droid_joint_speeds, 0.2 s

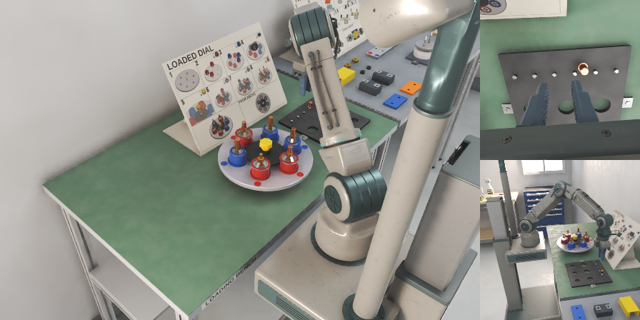R joints 26 42 -32 81 23 64 -61, 471 -420 98, -1 1 -100, 0 -100 -1, 27. Torso joints 487. Base. Camera -211 710 885, 50 -58 -64, -76 -65 0

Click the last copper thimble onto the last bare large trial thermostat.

[0.25, 0.30, 0.05, -0.32, 0.10, 0.02, -0.15, 0.75, 0.000, 0.000, 0.000, 0.00]
